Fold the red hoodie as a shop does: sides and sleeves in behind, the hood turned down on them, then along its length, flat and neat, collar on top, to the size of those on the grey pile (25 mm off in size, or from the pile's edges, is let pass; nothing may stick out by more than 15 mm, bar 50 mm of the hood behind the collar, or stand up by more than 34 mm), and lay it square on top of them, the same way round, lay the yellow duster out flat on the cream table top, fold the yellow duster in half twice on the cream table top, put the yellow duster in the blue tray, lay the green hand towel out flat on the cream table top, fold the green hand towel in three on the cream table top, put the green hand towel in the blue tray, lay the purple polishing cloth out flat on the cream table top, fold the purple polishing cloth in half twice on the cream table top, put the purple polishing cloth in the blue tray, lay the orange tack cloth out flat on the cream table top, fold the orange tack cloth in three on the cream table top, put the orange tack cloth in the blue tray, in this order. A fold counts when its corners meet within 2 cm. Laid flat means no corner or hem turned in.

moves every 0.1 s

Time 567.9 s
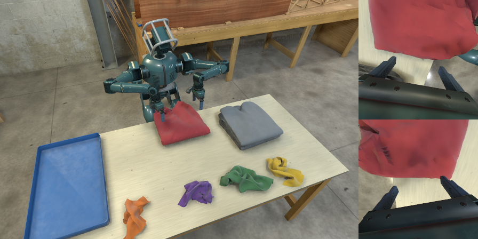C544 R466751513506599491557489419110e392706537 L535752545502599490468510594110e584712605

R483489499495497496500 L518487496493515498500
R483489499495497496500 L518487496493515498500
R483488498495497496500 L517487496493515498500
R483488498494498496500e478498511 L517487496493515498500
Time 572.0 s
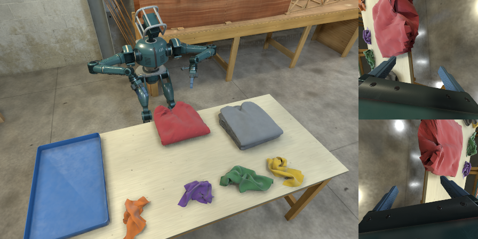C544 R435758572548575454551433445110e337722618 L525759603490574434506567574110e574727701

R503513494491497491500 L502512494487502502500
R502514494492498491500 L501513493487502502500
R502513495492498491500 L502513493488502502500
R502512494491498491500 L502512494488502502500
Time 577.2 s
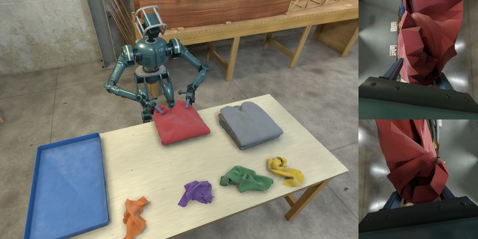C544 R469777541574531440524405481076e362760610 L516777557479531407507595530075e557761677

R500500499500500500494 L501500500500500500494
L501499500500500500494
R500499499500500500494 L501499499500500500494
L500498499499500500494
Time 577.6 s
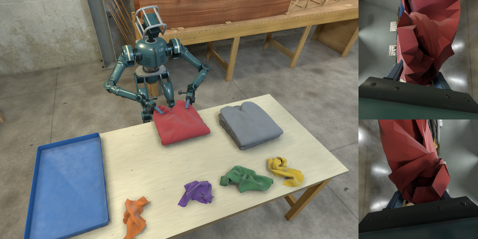C544 R469778541574531441524405480065e362760610 L516778557479532408507595531064e558761677

R501497499499500500494
L500497499499500500494
R501496498499500499494
L500496498499500500494
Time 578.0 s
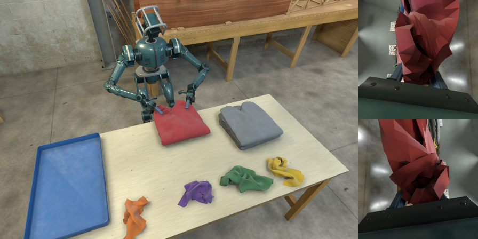C544 R469777541574531441524405481053e362759610 L516777557479531407506595531056e558760677

R500501500500500500494
L500501499499500500494
R500500499500500500494
L500499499499500500494
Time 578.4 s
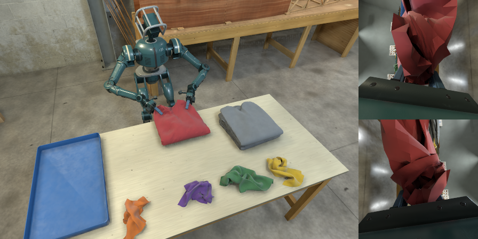C544 R469777541574531441524405481043e362759609 L516778557479531407506595530046e558761677

R500500500500500500494
L500498498500500500494
R500500500500500500494
L500498499499500500494
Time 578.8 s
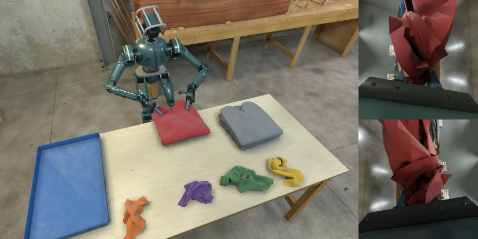C544 R469777541574531441524405480032e362759609 L516777557479531407506595531037e558760676

R500500500499500500494
L500501500500500500494
R500500500500500500494
L500500500500501500494
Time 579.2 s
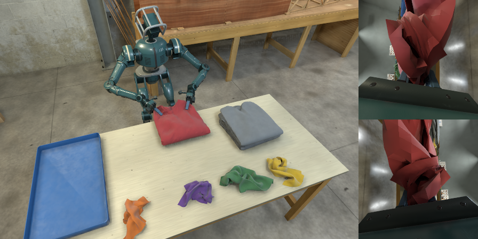C544 R469777541574531440525405481025e362759610 L516777557479531407506595531031e557761677

R500500500500500500494
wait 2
L500500500500500499494
R500500499500500499494
hold
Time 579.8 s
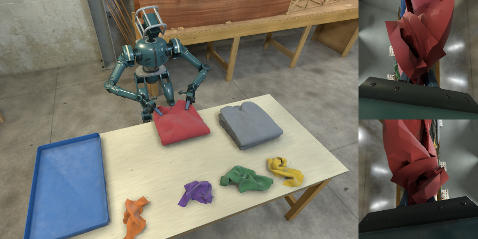C544 R469777541574531441524405481023e362759609 L516777557478531408507595531028e558760676

L500500500
L500500500499500500494
hold
hold
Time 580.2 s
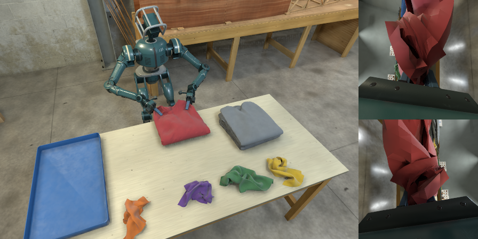C544 R469777541574531441524405481023e362759610 L516777557478531407507595530027e557761677

hold
R501490498502501501500 L501489498503500501500
R501479495505501502500 L502478497506500502500
R500474494506500502500 L502473496507500502500
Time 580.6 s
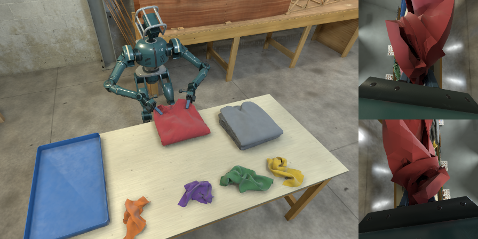C544 R469773540573534441526406477023e363755607 L516773556478534409505594534027e559755675

R499475494507500502504 L502475496506500501500
R500475495507500502500 L503475496506500501500
R500474496506500502500 L503474496506500502500
R500475496506500502500e504477494 L502475495506500502500
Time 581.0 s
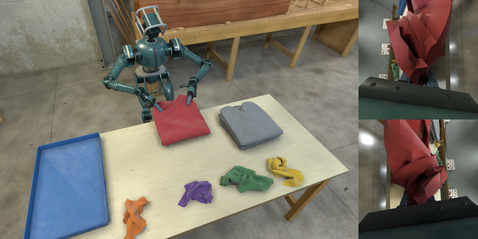C544 R469762537572543445529410468023e364744604 L517762554477542412502590543027e560745671

R500475495506500502500 L502475495506500502500
R501476495506500502500 L502475496506500502500
R502475495505500501500 L503475496505500502500
R501476495505501501500 L503476496505500501500
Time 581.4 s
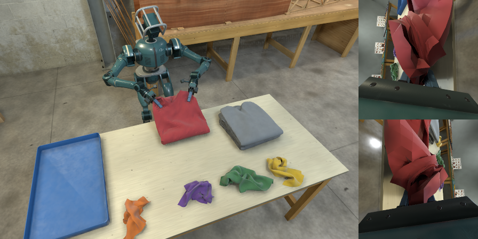C544 R470751535571550450532414460023e368736601 L518751552475549417499586551027e558738667

R501477495505501502500 L503477496505500501500
R501477494505500502500 L502476495505500502500
R501477494504500501500 L502476495505499502500
R502477495504500501500 L502477495505500501504
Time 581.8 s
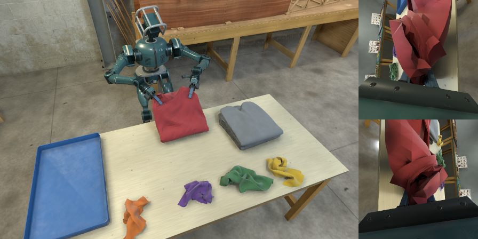C544 R471741533569555454534418453023e373730600 L519741549474555421496582558027e555731662

R502478496505500502500 L503478496505500501500
R501478495505500502500 L503477496505500501500
R500477495505501502500 L502476496504500501500
R500476495505501502500 L502476496504500502500
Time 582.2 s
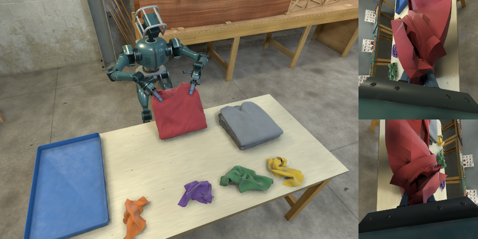C544 R471733531568560458536422448023e380723599 L520732547473560425495577563027e551724657

R500478496504500501500 L502478496505500502500
R500487498502500501500 L501486497
hold
hold
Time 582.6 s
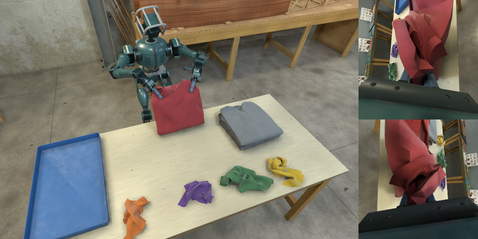C544 R472726529567563461537426444023e384719599 L521725546472563428494574567027e546720654

R499499500
hold
hold
L501499501
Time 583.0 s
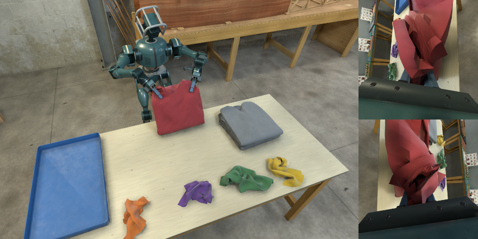C544 R472726529567563460537426444023e384719599 L521725546472563428494574567027e547720654

hold
hold
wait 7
R500497500 L500497501
R500493500e500492500 L500493501e500492500
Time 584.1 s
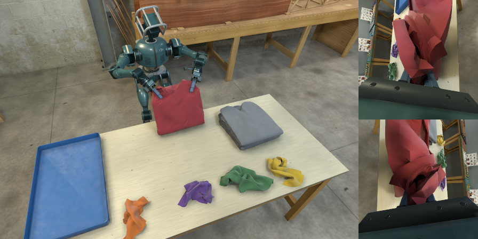C544 R472726529567563460537426444023e384719599 L521725546472563428494574567027e547720654

R500486501e499486500 L500487501e500486500
R499480501e499481500 L500481501e500481500
R499478501e500479500 L500477501e499479500
R499475500e501478500 L500474501e498478499
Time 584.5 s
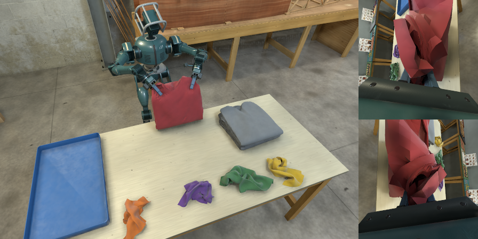C544 R472718529567563460537426444023e384711599 L521718546472563428494574567027e546712654

R499476500500500500500e501479500 L500476501e499479499
R500477500e500478500 L500477500e500478500
R500479501e499479500 L500479500e500478500
R500479501e499479500 L500479501e500479500
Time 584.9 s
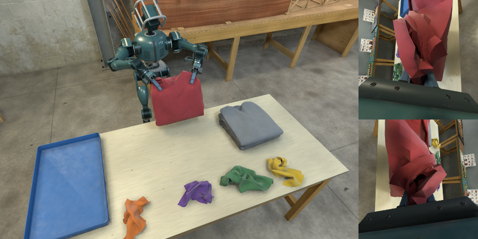C544 R472708529567563461537426444023e385702599 L521707546472563428494574567027e546702654

R499480500e500481500 L500480501e500481500
R499481500e500482500 L500481501e500481500
R499482501e500482500 L500481501e500482500
R499483501e499484500 L501483501e500484500
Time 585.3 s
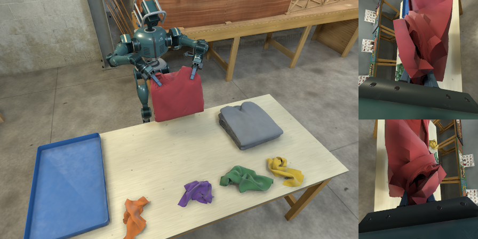C544 R472700529567563461537426444023e385693599 L521699546472563428494574567027e546694654

R500483500e500484500 L501483501e500484500
R500483500e500483500 L500483500e500483500
R500483501e499483500 L500483500e500483500
R499482501e499483500 L500482501e501483500
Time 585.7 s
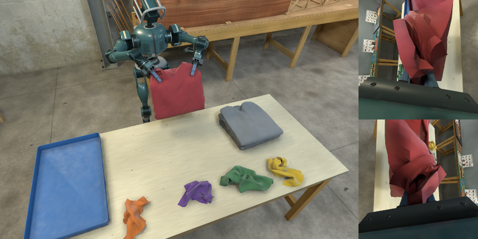C544 R472692529567563461537426444023e385686599 L521692546472563428494574567027e546687654

R499481500e500481500 L500480501e500481500
R499481500e500482500 L500481501e500482500
R499481501e500482500 L500481501e500482500
R500484501e499484500 L500484501e501484500
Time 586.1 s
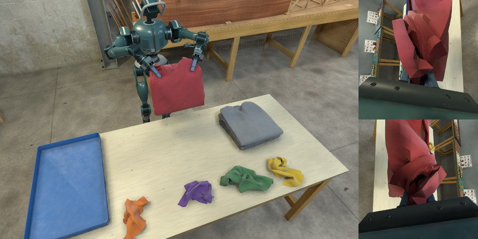C544 R472685529567563461537426444023e385678599 L521684546472563428494574567027e546679654

R500485500e499484500 L501485501e502484501
R499487500e498485500 L500488501e502485501
R499492500e498492500 L500492501e501491500
hold
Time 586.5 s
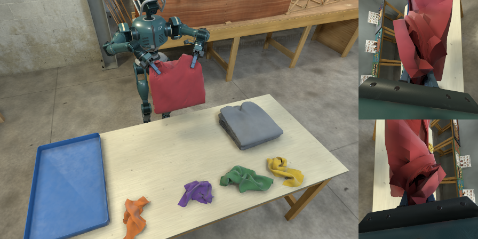C544 R471680529567563461537426444023e384673599 L521679546472563428494574567027e547673654

hold
hold
L500498501
hold
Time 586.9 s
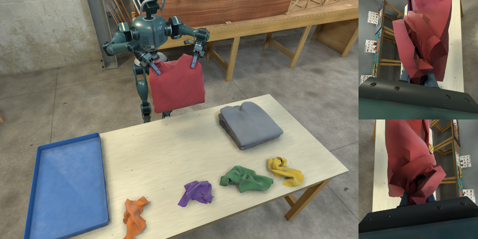C544 R472680529567563461537426444023e384673599 L521679546472563428494574567027e547673654

hold
hold
hold
B501501500
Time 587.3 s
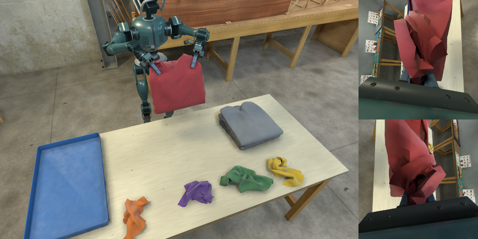C544 R472680529567563461537426444023e384673599 L521679546472563428494574567027e547673654

B503503500
R500499501 B505506500
B506509500
B508512500
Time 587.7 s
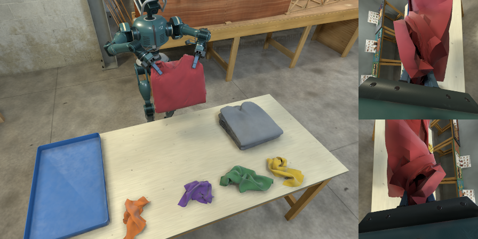C544 R474680528567563461537426444023e387673598 L524679545472563428494574567027e550673653

B510515500
B512517500
B514520500
B515522500
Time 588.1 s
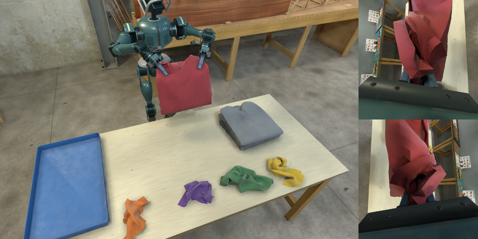C544 R482680526567563461537426444023e396673595 L531679543472563428494574567027e558673651

B517525500
B518527500
B520529500
B521530500
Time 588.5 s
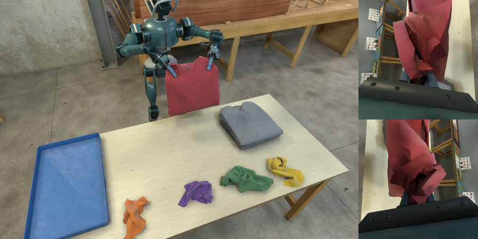C544 R497680522567563461537426444023e410673592 L547679539472563428494574567027e572673647

B523532500
B523534500
B524535500
B525536499
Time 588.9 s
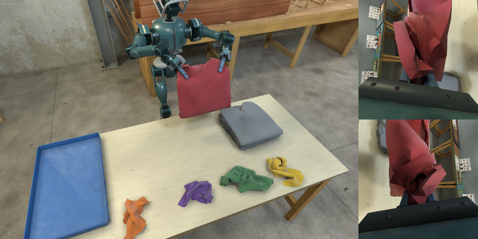C544 R515680517567563461537426444023e427673587 L564679534472563428494574567027e590673642

B526537499
B526538500
B527539500
B527539500
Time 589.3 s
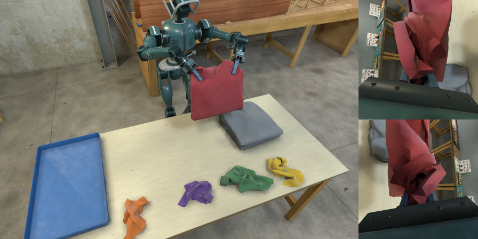C544 R532680512567563461537426444023e447673581 L581679529472563428494574567027e610673637

B526538500
B526538500
B526538500
B526538500
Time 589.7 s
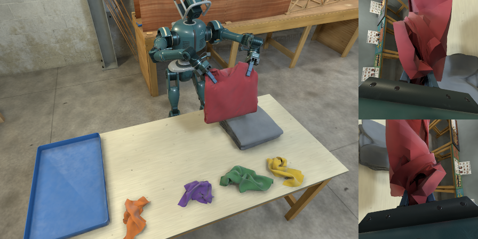C544 R554680506567563461537426444023e467673576 L604679523472563428494574567027e630673631

B526537500
B525536500
B524535500
B523533500
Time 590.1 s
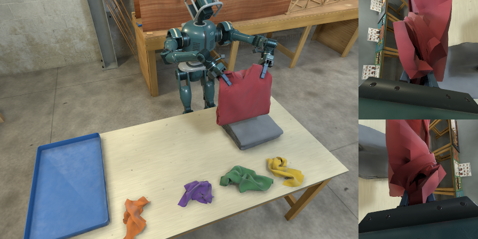C544 R573680501567563461537426444023e486673570 L623679517471563428494574567027e649673626

B522531500
B520530500
B519528500
B518526500
